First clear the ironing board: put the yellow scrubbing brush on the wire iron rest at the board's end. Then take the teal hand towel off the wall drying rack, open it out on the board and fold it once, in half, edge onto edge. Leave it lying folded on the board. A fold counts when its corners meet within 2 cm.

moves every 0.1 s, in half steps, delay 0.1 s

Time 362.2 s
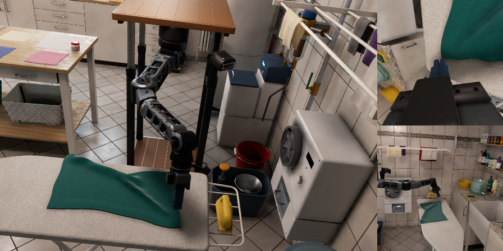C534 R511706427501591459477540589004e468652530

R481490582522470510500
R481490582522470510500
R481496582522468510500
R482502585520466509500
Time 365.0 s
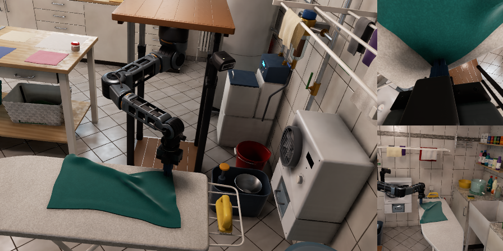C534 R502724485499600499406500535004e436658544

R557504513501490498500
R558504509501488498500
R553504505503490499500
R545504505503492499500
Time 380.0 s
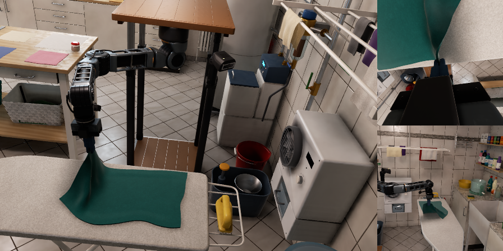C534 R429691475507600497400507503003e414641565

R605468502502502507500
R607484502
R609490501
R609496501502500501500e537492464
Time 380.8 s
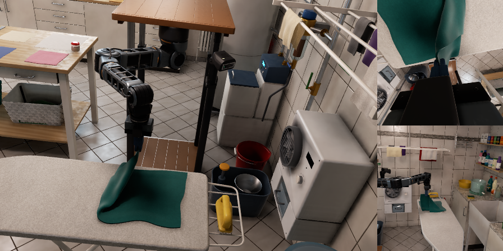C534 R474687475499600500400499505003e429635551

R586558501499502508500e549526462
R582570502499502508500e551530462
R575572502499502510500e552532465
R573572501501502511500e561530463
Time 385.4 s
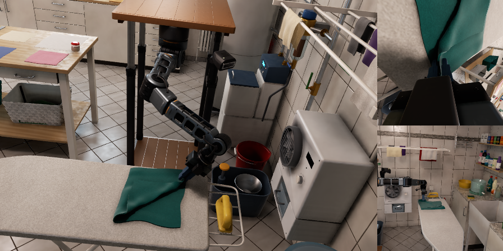C534 R516720475447585504415447508016e480647527

R501496503
R508494503
R518492502
R525486500
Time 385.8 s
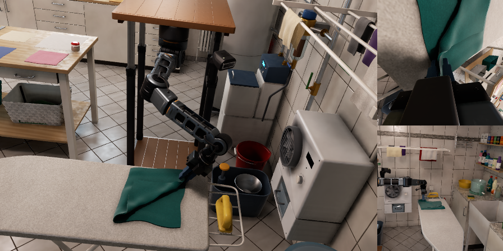C534 R517719475447585504415447508016e480647527

R527478501e526488498
R525462502499502496500e519466500
R520448504499504491526e506456502
R504436506497512484500e477452507
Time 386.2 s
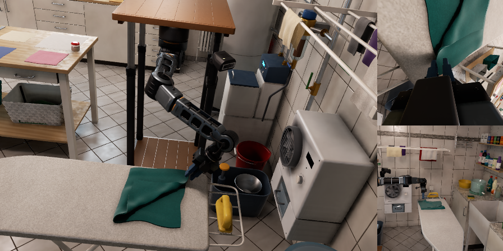C534 R523714475449586504415449509016e485644527

R491434508495520477500e450460511
R475454504493528477500e442478510
R464480501492532480500e441490512
R461494497491534484500e446500511
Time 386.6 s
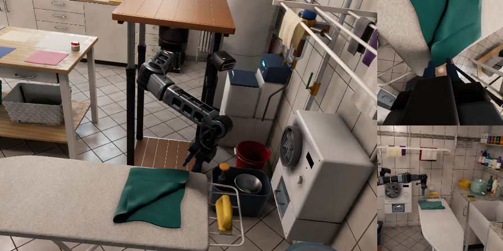C534 R520704476463593508411463525035e476635529

R461496497490534486500e447502512
R459498497489534488500
R457498496489534488500
R457500496490534486500
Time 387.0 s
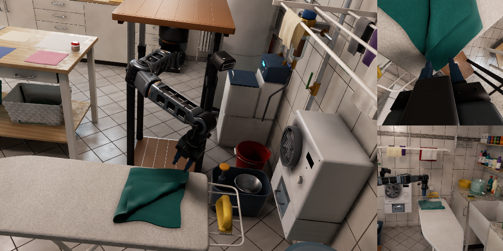C534 R511703475475596508417474549042e464635532

R460500495490534486500
R460498495490534486500
R460498495489534488500
R460500495489534488500e455502521
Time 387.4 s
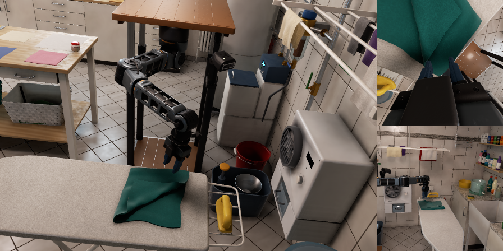C534 R502704474487599506431487571042e452637536

R460502495491534489500
R458506494491536490500
R462510494490536492500
R462514494489536494500
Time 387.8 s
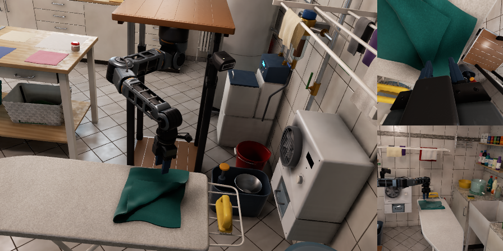C534 R494705472495600501451497587042e443638541

R462514494489536494500
R462516494491536495500e473506516
R463516492491536497500
R463516492491536497500
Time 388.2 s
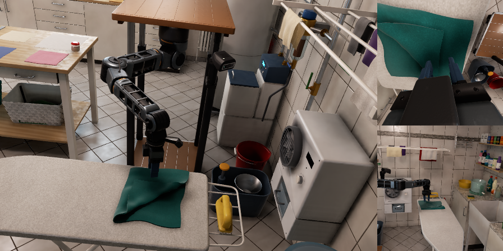C534 R486709470498600495476505597042e436640545

R464516494489534494500
R470512494491528495500
R478506497494522498500
R490502499
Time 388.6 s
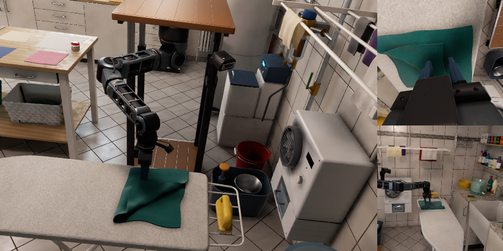C534 R479713468500599489500511599042e430643549

R497498501498504499500
hold
hold
R496512499500504500500
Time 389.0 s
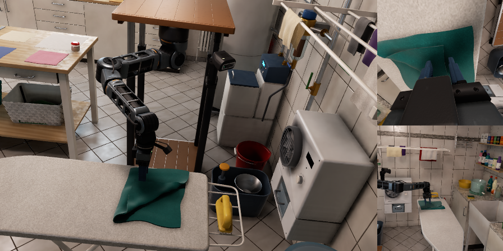C534 R478713468500599488504512599042e429643549

R493526496500510500500e506512494
R495528496500510500500e510508491
R497520497499506502500e506508496
R498516499
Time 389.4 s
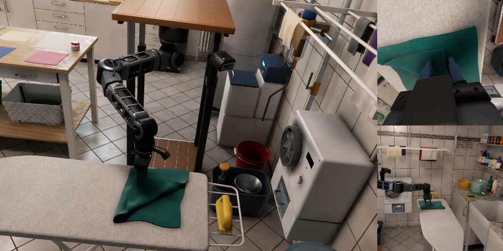C534 R477719467499599488509512599042e430645548

R500514500
R502508501
R501500503
hold
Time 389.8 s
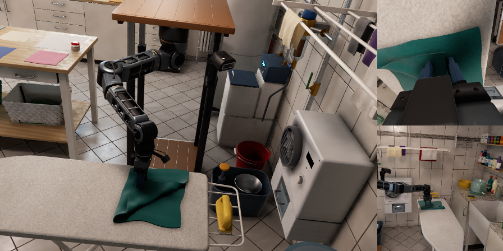C534 R477722467498599488510512599042e431647548

hold
hold
R501498503500500500494
hold
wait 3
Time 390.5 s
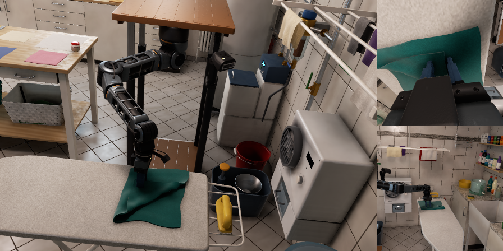C534 R477722467498599488510512599036e431647548

hold
R500496500
R501496498496500499500
R501492498489500501500
R499488496483500501500
R499484491478500501500
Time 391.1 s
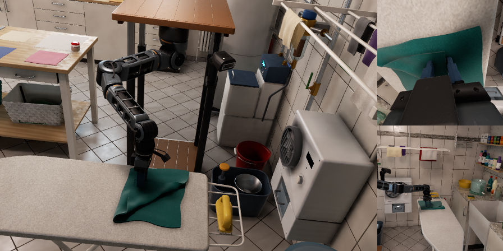C534 R477721466498599483510517598036e430647549

R497480489474502502500
R497476489472500503500
R497476489472500503500e482488517
R500478487473500504500e484490516
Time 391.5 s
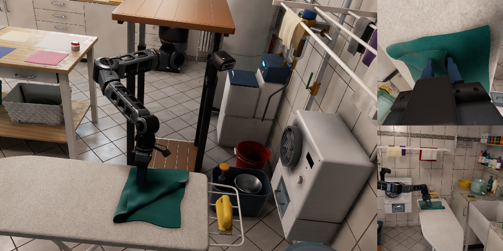C534 R476717463496593465509535593036e425645553

R499488489478500503500e487498513
R499498491480500502500e491510508
R500502494482500502500e491514508
R501504498487500502500
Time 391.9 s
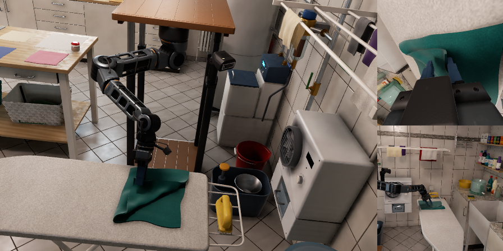C534 R476716461494586450509550586036e422645555

R500502500492500499500
hold
hold
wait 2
R501500504500500500464
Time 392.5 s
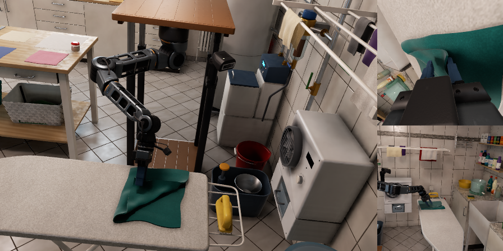C534 R476717461495584446509555583036e421647557

R502502507
R501504509
R501504511
R501504511
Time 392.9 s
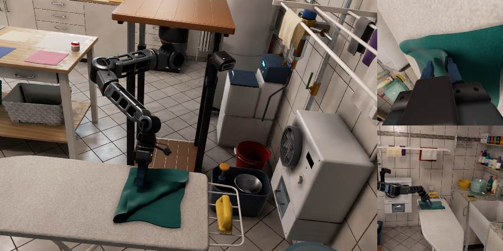C534 R476718462495584446509554583033e421648557

R501502509e500498500
R502502507
hold
hold
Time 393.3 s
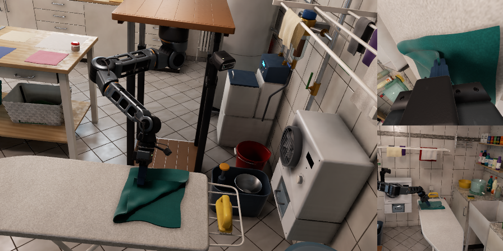C534 R476719463495584446509554583003e420648558

hold
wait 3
R499494502502498501500
R504482499506492502500
R508468494510486501500
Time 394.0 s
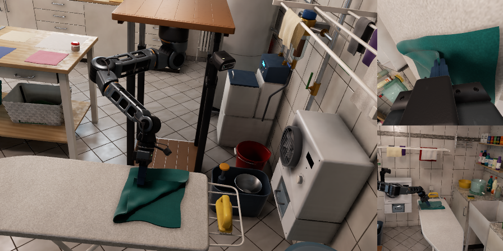C534 R476719463495585447508553584003e420647558

R511460491515482501500
R514458490516478501500e520462484
R520460485517472506500
R525464481515470507500
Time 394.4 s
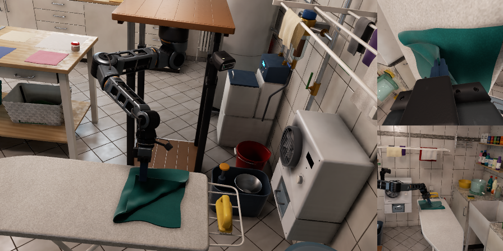C534 R479711461501590456494544589003e423641555

R529472478511468510500
R527476475508466513500
R530478474508466513500
R532478475508466513500
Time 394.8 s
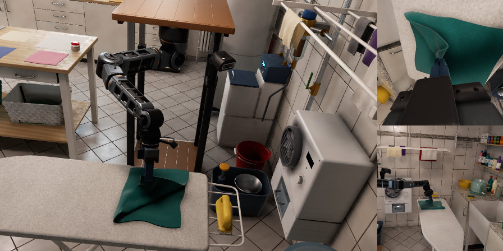C534 R485706455503593464469535588003e430638549

R530478474508466513500e549490468
R527478475508466515500
R527480475508466515500
R527488475505468516500
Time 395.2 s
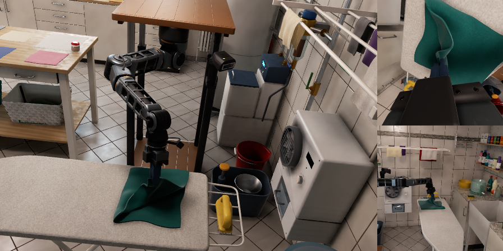C534 R491702449502596470444526579003e440636542

R525498475504470520500
R523504474501470523500
R523508474500470525500
R521512475500472525500e559502475
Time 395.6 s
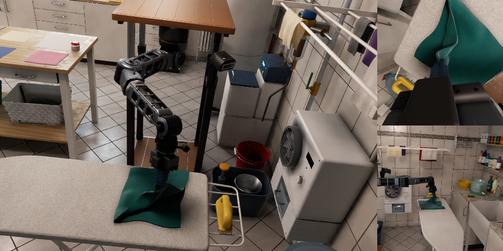C534 R496703443494596472425514564003e452637536

R521514475500472525500e558502479
R521512475498472525500
R523514476498472525500
R521514475498472525500
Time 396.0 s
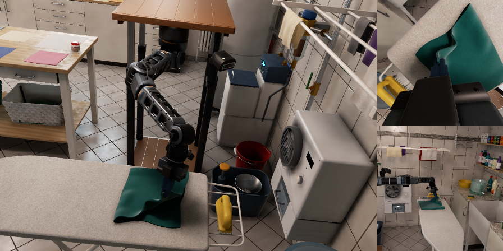C534 R501706437483594470412499547003e464638531

R520512479498478525500
R516514482498482525500
R515514486498486525500
R515514488499490523500
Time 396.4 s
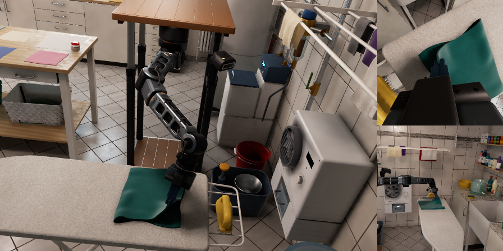C534 R505710432471589465407482533003e475641528

R514514490499492523500
R514516490498492525500
R512516489496492524500
R512514489497492522500
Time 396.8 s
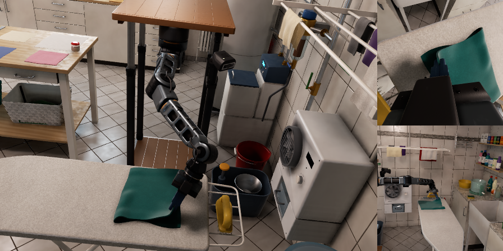C534 R508715429458583462410467527003e486645527

R511512491497494520500
R510510495498494518500
R505502497
hold
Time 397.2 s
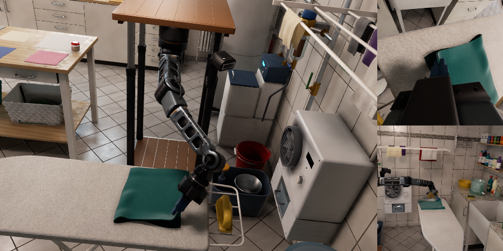C534 R510718427449576459414455524003e496650526

R497496501499500502500
hold
hold
R499496502
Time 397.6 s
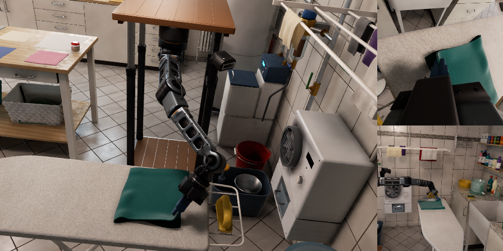C534 R510718427449575459414454524003e497650526

R499496502500500500513
hold
hold
hold
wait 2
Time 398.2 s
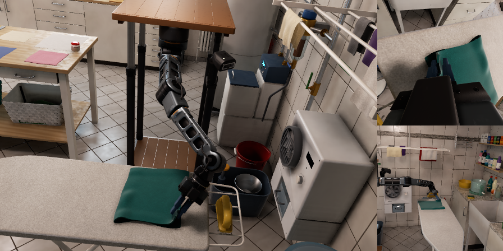C534 R510718427449575459414454524016e497651526

R501496503
R508494503
R516490503e519494500
R521482505
R523474506501500498540
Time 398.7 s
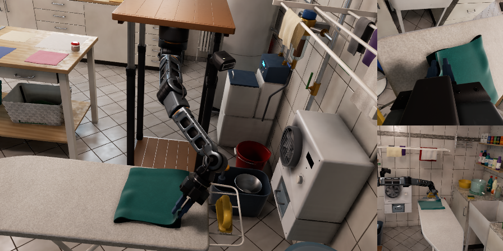C534 R512718427449575459414454524016e499650527

R522464510501500498540
R521454513503500497540
R515434520506496494540
R508420528508494488533
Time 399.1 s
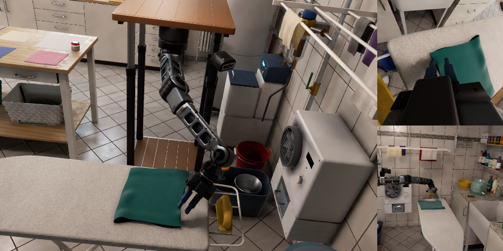C534 R517711429450576460414455523027e500646527

R506414544513494481500e439428505
R513422561518496479500e439430511
R520434578522496478500e441442514
R524450590525496477500e442454514
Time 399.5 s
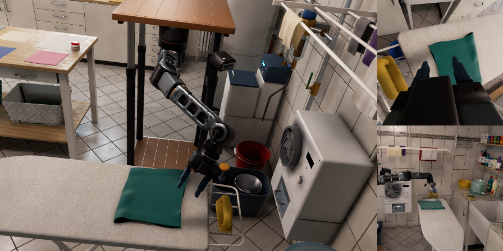C534 R520694438461585465408464516060e488631528

R527454596525498477500e444462517
R528454598525498477500e448470516
R528454598527498475500e453476516
R528456594525498477500e457480515
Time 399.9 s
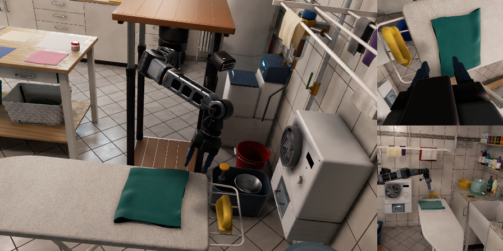C534 R525684457477595479403478508060e476622532

R523464577521498482500e466486512
R514474558515498486500
R508484532509500492500
hold
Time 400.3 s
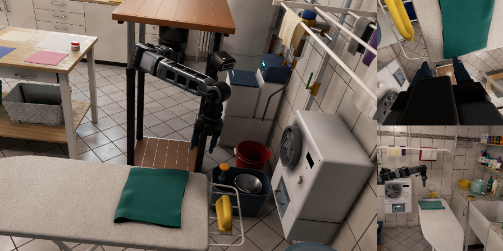C534 R530677473490599493401490504060e468618535

hold
hold
hold
hold
